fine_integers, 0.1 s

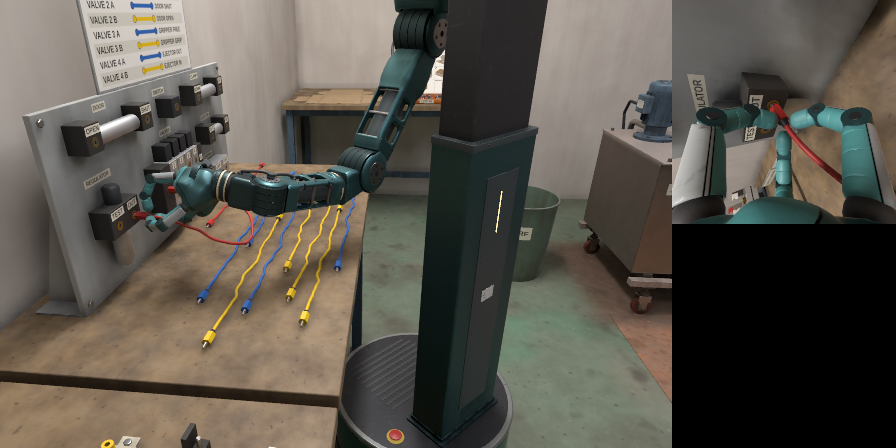R 180 640 936, 54 71 -46, -50 -17 -85, 18, tips 0 -17 136, 15 9 136, -15 9 136. Base. Camera -690 864 1290, 71 -56 -42, -62 -78 -2
17962,64041,93648,-18262,9374,-2203,1828,0,-1696,13596,1522,879,13613,-1541,890,13619,0,0,0

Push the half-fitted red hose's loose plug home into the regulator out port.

17971,64054,93645,-18265,9374,-2204,1178,0,-1396,13598,1266,725,13565,-1215,732,13615,0,0,1
